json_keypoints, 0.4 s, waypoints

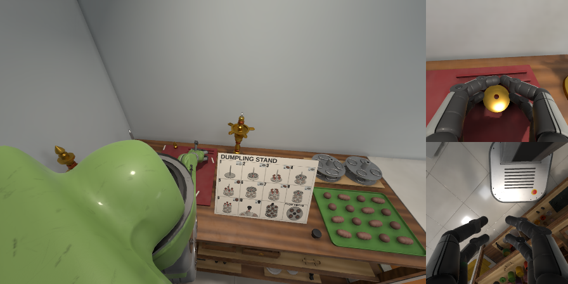R 192 -176 742, 0 0 -100, 0 100 0, 29, tips 18 -23 147, 18 23 146, -18 23 146, -18 -23 147. L 494 673 839, 65 50 -57, 61 -79 0, 0, tips 19 12 141, 18 -3 138, -18 -30 146, -18 29 146. Base. Head 50 42. Camera 84 65 1588, 48 57 -67, 77 -64 0
{"right": {"points": [191.7, -176.1, 862.1, 191.6, -200.9, 742.1, 191.6, -151.4, 742.1], "thumb": [18.4, -22.8, 146.6], "index": [18.4, 22.6, 146.3], "middle": [-18.4, 22.6, 146.3], "ring": [-18.4, -22.6, 146.6]}, "left": {"points": [416.3, 613.1, 907.8, 500.4, 665.0, 839.0, 488.2, 680.9, 839.0], "thumb": [18.6, 11.7, 140.8], "index": [18.4, -3.3, 137.7], "middle": [-18.4, -30.2, 145.9], "ring": [-18.4, 29.5, 145.7]}, "base": [0.0, 0.0, 0.000], "head": [0.871, 0.733]}

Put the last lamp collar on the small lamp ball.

{"right": {"points": [191.7, -176.2, 862.0, 191.7, -200.8, 742.0, 191.7, -151.4, 742.0], "thumb": [18.4, -23.0, 146.6], "index": [18.4, 22.8, 146.3], "middle": [-18.4, 22.8, 146.3], "ring": [-18.4, -22.7, 146.5]}, "left": {"points": [416.4, 613.2, 907.4, 511.9, 650.0, 838.5, 476.8, 695.9, 838.5], "thumb": [18.5, 26.8, 146.4], "index": [18.4, -27.2, 146.3], "middle": [-18.4, -17.2, 144.5], "ring": [-18.4, 19.0, 144.5]}, "base": [0.1, 0.0, 0.000]}
